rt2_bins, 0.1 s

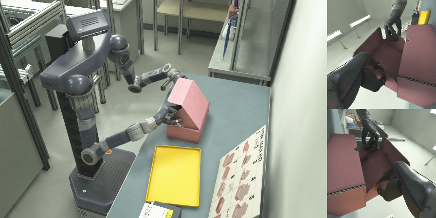R 526 -81 984, 89 34 -30, -9 78 62, 2, tips 9 30 123, 20 42 122, 6 53 122, -10 43 56, -22 42 51. L 528 122 984, 89 -35 -31, 9 78 -62, 2, tips 11 -33 122, 21 -43 123, 6 -56 122, -10 -43 56, -22 -42 51. Base. Camera 785 -1152 1954, -23 73 -64, 95 31 0

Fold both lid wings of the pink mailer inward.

0 128 128 128 128 128 128 255 128 128 128 128 128 128 128 128 128 128 128 128 128 128 128 128 128 127 128 127 128 255 128 128 128 128 128 128 128 128 128 128 128 128 128 128 128 128 128 128
